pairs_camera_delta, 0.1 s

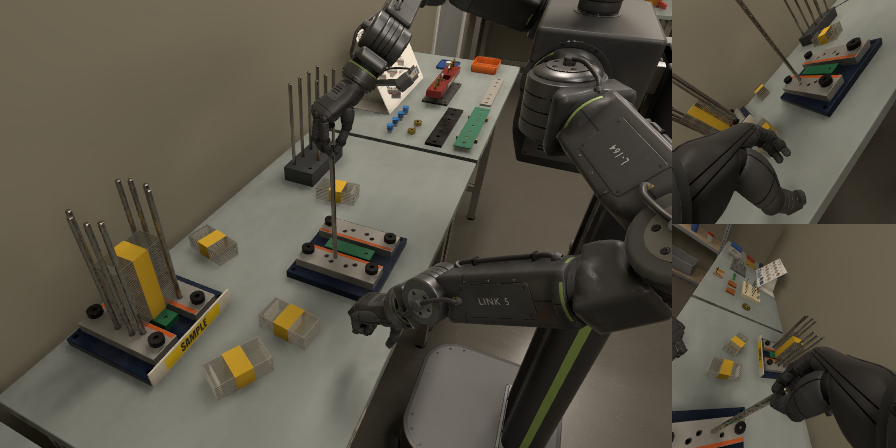R -6 -133 805, -4 81 59, -87 25 -41, 0, tips 14 33 104, 20 46 106, 5 45 105, -9 35 47, -18 35 43. L 68 187 772, -1 79 61, 76 40 -51, 43, tips 13 -11 104, 20 -67 105, 5 -67 105, -8 -34 55, -18 -33 50. Base. Camera 691, 1 -79 -61

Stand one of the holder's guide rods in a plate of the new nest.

R: position x=+0 y=+0 z=+0 grip=-1 thumb thumb_x=+0 thumb_y=+10 thumb_z=-4 index index_x=-2 index_y=-6 index_z=-2 middle middle_x=+0 middle_y=-5 middle_z=-3 ring ring_x=+0 ring_y=+0 ring_z=+0 little little_x=+0 little_y=+0 little_z=+0 | L: position x=+0 y=+0 z=+0 grip=-1 thumb thumb_x=+0 thumb_y=+0 thumb_z=+0 middle middle_x=+0 middle_y=+0 middle_z=+0 ring ring_x=+0 ring_y=+0 ring_z=+0 little little_x=+0 little_y=+0 little_z=+0 | base forward=+0 left=+0 turn_left=+0.0
